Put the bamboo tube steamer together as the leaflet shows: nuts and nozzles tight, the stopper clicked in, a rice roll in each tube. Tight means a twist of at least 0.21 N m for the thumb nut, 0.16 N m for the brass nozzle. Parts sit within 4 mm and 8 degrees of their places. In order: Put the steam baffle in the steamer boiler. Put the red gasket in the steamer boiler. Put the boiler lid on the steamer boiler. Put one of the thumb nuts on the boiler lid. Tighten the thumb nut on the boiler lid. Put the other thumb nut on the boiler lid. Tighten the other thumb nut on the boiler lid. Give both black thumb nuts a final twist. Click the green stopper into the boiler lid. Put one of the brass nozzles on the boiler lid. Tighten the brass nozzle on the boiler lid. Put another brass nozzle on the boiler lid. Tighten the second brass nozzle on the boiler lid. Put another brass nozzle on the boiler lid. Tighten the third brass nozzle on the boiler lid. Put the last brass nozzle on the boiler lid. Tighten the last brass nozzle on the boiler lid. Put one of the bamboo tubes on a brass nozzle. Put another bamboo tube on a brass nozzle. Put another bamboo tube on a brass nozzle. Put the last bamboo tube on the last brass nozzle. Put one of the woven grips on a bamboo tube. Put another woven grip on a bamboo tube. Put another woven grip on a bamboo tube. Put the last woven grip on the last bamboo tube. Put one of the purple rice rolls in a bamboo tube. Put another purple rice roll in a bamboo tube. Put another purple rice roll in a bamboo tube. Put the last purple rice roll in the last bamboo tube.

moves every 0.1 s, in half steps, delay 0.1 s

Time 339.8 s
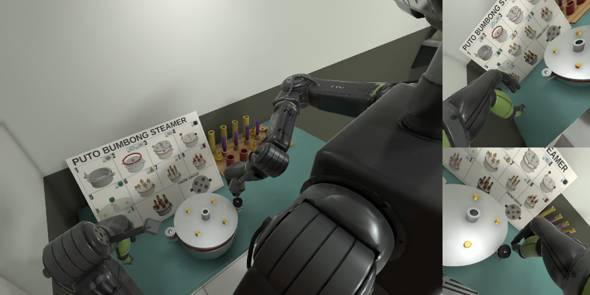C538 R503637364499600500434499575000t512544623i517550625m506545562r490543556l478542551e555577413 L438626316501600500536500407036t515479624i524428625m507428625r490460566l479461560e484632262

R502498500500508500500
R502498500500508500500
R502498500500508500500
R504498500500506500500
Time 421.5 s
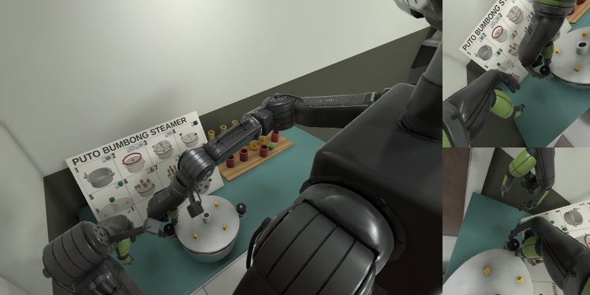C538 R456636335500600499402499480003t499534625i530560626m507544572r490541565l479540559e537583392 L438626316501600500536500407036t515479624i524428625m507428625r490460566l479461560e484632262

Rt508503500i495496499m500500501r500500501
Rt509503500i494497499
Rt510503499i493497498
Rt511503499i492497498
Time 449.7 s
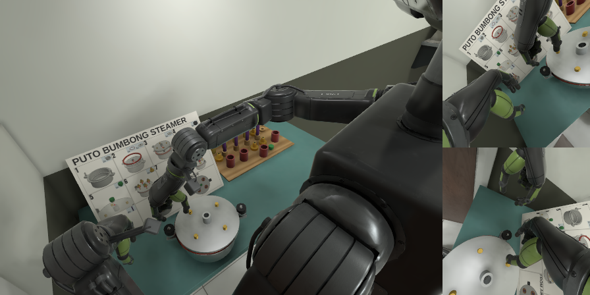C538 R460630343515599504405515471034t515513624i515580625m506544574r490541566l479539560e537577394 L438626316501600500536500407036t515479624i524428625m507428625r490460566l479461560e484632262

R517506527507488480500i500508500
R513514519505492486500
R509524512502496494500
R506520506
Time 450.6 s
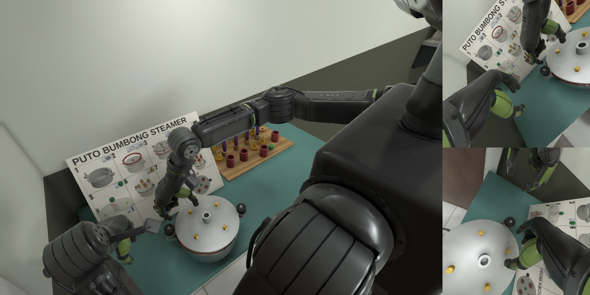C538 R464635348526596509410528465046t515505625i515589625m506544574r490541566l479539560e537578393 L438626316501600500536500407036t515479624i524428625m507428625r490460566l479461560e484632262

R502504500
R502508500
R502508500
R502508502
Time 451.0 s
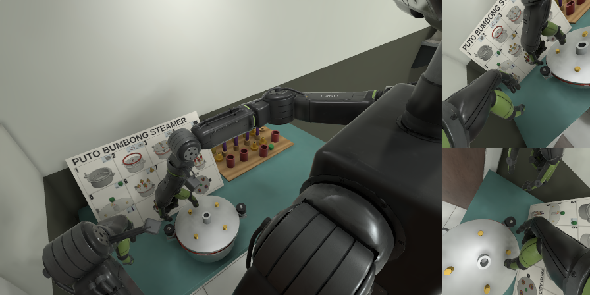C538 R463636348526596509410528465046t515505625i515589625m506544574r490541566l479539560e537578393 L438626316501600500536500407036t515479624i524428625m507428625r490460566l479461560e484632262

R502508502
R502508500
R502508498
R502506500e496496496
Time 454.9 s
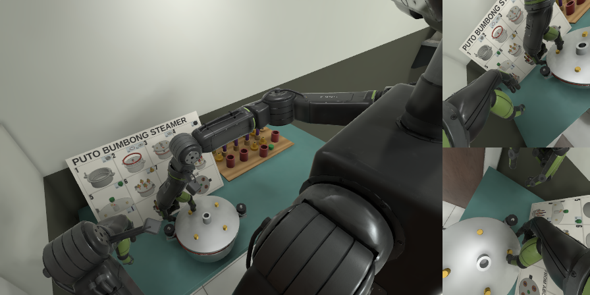C538 R463640349526596509410527465029t515516624i514577625m506544571r490540563l479539557e537579393 L438626316501600500536500407036t515479624i524428625m507428625r490460566l479461560e484632262

Rm500500497r500500497l500500498
R502498498500500500500m500500497r500500497l500500498
Rm500500497l500500498
hold
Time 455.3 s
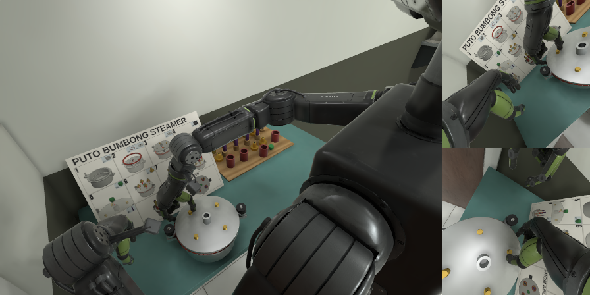C538 R463640349526596509410527466029t515516624i515577625m506544567r491540559l479540554e537579393 L438626316501600500536500407036t515479624i524428625m507428625r490460566l479461560e484632262

Rm500500497r499501498l500501498
hold
hold
Rt502529493i504474494m500501499r500502499l500501499
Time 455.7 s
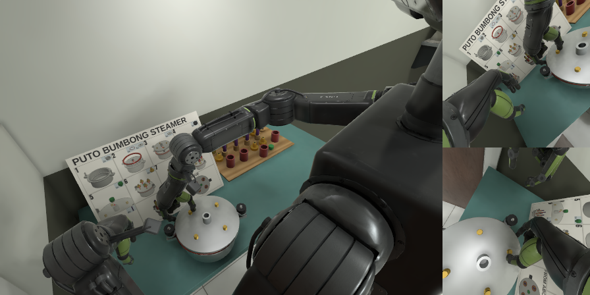C538 R463640349526596509410527466029t515516624i515577625m506544564r490541557l479541552e537579393 L438626316501600500536500407036t515479624i524428625m507428625r490460566l479461560e484632262

Rt502533491i504469492
Rt502534490i504468491
Rr500501499
hold
R504500496
Rt504514495i504478492
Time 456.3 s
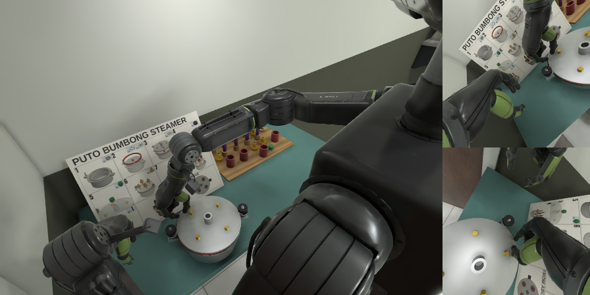C538 R463640349525596509410527466000t515544617i516559622m506545562r490543556l478542551e537579393 L438626316501600500536500407036t515479624i524428625m507428625r490460566l479461560e484632262

Rt501505500i502487496
Rt500501502i501492498
Rt499481507i498511504m500499509r500498508l501498506
hold
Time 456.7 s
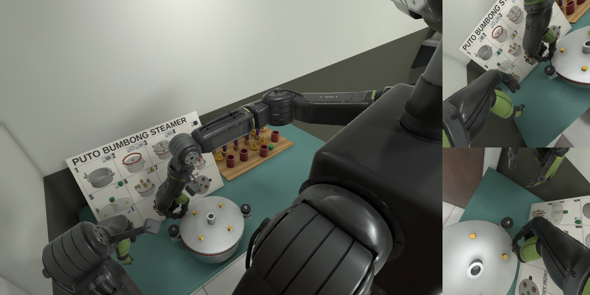C538 R463639348526596509410527466000t516545619i517556622m506545563r490543556l478542551e537579393 L438626316501600500536500407036t515479624i524428625m507428625r490460566l479461560e484632262

Rt499483505i498511503
Ri499511503
Rt500498500i499512502m500500502r500500502l500500502
Ri498513503m500500502r500500502
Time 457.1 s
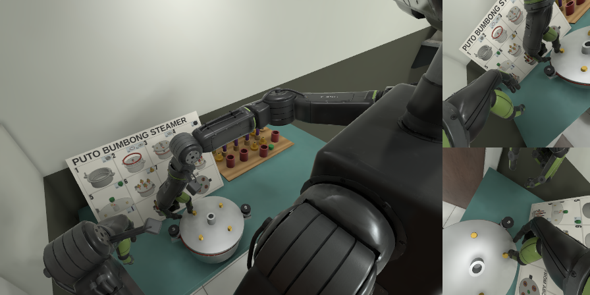C538 R463639349526596509410527465010t515526625i516560624m506544571r490541564l479540557e537579393 L438626316501600500536500407036t515479624i524428625m507428625r490460566l479461560e484632262

Ri498514503m500500502r500500502
Ri498515503m500500502l500500502
Ri498517503
Ri497518503
Ri497519502
Ri497520502
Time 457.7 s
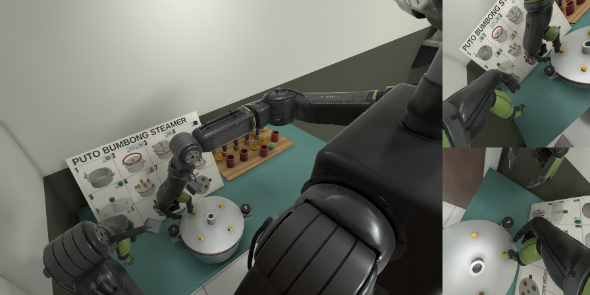C538 R464639348526596509410527465014t515527624i515569626m506543574r490541566l479540560e537579393 L438626316500600500536500407036t515479624i524428625m507428625r490460566l479461560e484632262

Ri500497499
Rt500501500i502489499
hold
hold
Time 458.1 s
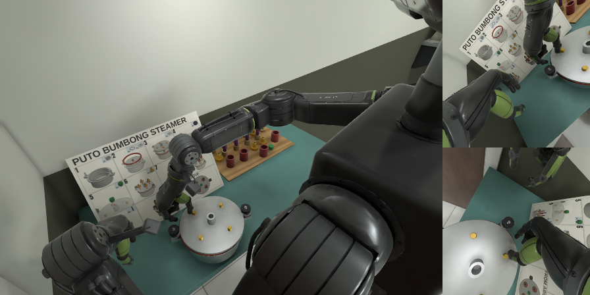C538 R463640348526596509410528465016t515526624i515571626m506543574r490541566l479540560e537579393 L438626316501600500536500407036t515479624i524428625m507428625r490460566l479461560e484632262

Ri500497500
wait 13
Rt499501501
hold
hold
hold
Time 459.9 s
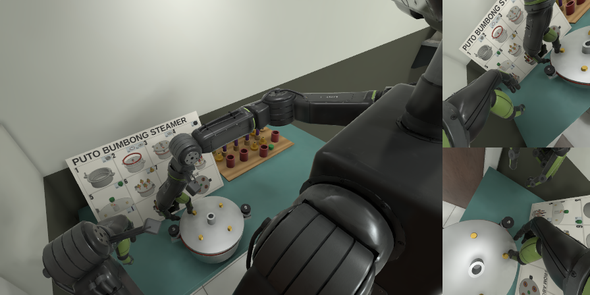C538 R463640348526596509410527465013t515527625i515567626m506543574r490541566l479540560e537579393 L438626316501600500536500407036t515479624i524428625m507428625r490460566l479461560e484632262

hold
Rt500500499
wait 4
Rt501501500
hold
R504496500
R504490502
R502498500
hold
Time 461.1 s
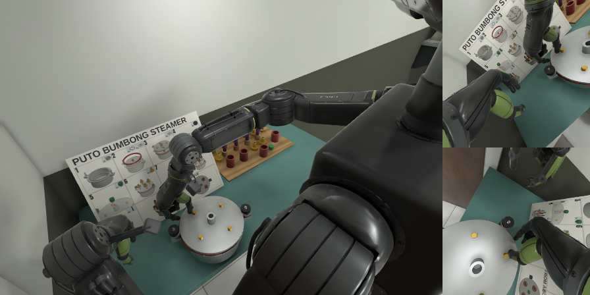C538 R463639349526596509410527465013t515527624i515567626m506543574r490541566l479540560e537579393 L438626316501600500536500407036t515479624i524428625m507428625r490460566l479461560e484632262

Rt500499500
hold
hold
R504498498500500502500t500493500i500507500
R502496492498502504500
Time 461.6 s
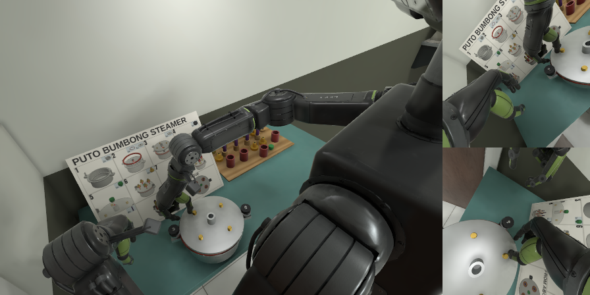C538 R463640349526596509410527465014t515526624i515567626m506543574r490541566l479540560e537579393 L438626316501600500536500407036t515479624i524428625m507428625r490460566l479461560e484632262

R502494490498504506500
R504498500500500500500t501495500
R506498504500500500500t503495500
hold
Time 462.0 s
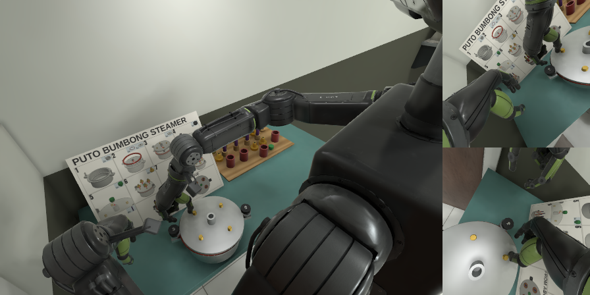C538 R463640348525597508410526466021t514522624i515574626m506543574r490541566l479540560e537579393 L438626316501600500536500407036t515479624i524428625m507428625r490460566l479461560e484632262

hold
Rt503495501
hold
Rt503494501
R506494498t503494501
R504488498
R504480498t504494501
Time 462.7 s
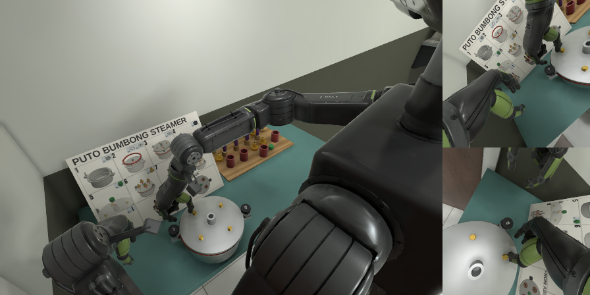C538 R463639348524597508409525466022t514522624i515574626m506543574r490541566l479540560e537579394 L438626316501600500536500407036t515479624i524428625m507428625r490460566l479461560e484632262

R504472498
R502468496
R500466494500502502500t500502500
R497470486498506508500t498504500
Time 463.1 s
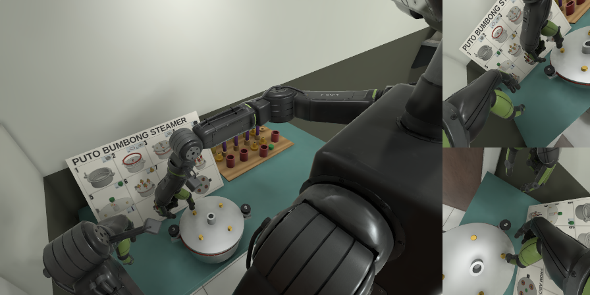C538 R463634348524597508409525467027t518516625i515574626m506543574r490541566l479540560e537577394 L438626316501600500536500407036t515479624i524428625m507428625r490460566l479461560e484632262

R499478478495510516500
R499484474493512522500
R501490470493514522500
R500494468495514520500
